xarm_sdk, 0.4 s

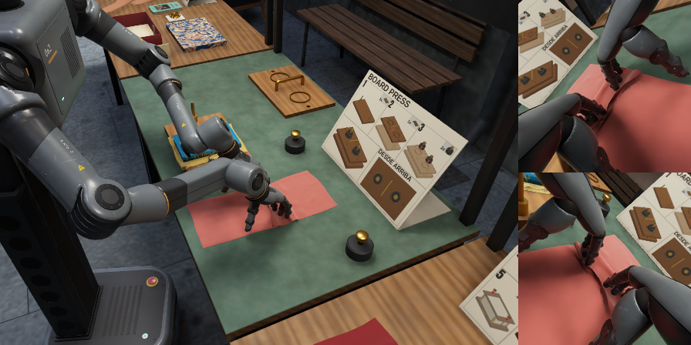R 580 -126 25, -10 -9 -99, 75 65 -14, 96, tips 17 -13 122, 29 106 123, 6 105 125, -18 107 121. L 533 -9 24, -14 1 -99, -99 5 14, 96, tips 17 13 122, 29 -106 123, 6 -104 124, -18 -107 121. Base. Camera 511 -952 899, 5 76 -65, 100 -7 -1
right.set_servo_cartesian([580.3, -125.7, 25.1, -172.0, 0.3, 130.8])
right.set_gripper_position(850)
right.move_thumb(16.9, -12.7, 121.8)
right.move_index(29.1, 106.2, 123.4)
right.move_middle(5.6, 105.2, 125.3)
right.move_ring(-18.0, 106.6, 120.9)
left.set_servo_cartesian([533.0, -8.5, 24.3, 172.0, 0.4, -93.2])
left.set_gripper_position(850)
left.move_thumb(17.0, 12.8, 121.8)
left.move_index(29.1, -106.2, 123.3)
left.move_middle(5.6, -103.6, 124.5)
left.move_ring(-18.0, -106.9, 121.0)
base.move(0.0, 0.0, 0.0)

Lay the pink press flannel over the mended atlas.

right.set_servo_cartesian([584.0, -124.5, 23.8, -171.7, 0.2, 130.7])
right.move_thumb(17.3, -13.2, 121.9)
right.move_index(29.1, 106.2, 123.7)
right.move_middle(5.6, 110.8, 124.5)
right.move_ring(-17.7, 106.9, 120.8)
left.set_servo_cartesian([536.8, -7.1, 22.2, 171.8, 0.4, -93.1])
left.move_thumb(16.8, 13.1, 122.3)
left.move_index(28.7, -106.3, 123.8)
left.move_middle(5.6, -108.5, 124.6)
left.move_ring(-17.6, -107.4, 121.2)
base.move(0.1, 0.0, 0.0)
